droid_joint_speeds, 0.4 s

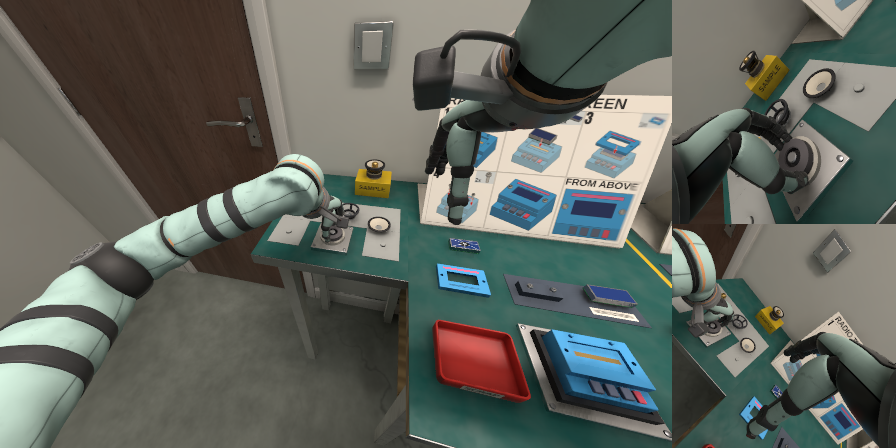R joints 137 66 -75 117 -123 111 -134, 471 -87 242, 0 0 -100, 100 0 0, 81, tips 13 -10 103, 18 89 104, 3 89 105. L joints 83 45 -49 102 82 -101 83, 607 69 32, 0 0 -100, -96 27 0, 38, tips 13 -13 104, 20 -64 105, 5 -63 105. Torso joints 130. Camera 236 10 390, 73 10 -67, 10 -99 -3

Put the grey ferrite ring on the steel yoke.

[0.00, 0.00, 0.00, 0.00, 0.00, 0.00, 0.00, 0.00, 0.000, 0.000, 0.000, 0.000, 0.000, 0.000, 0.000, 0.000, 0.000, 0.00, 0.00, 0.00, 0.00, 0.00, 0.00, 0.00, 0.44, -0.001, 0.020, 0.001, 0.001, -0.016, 0.001, 0.000, -0.015, 0.002, 0.000]
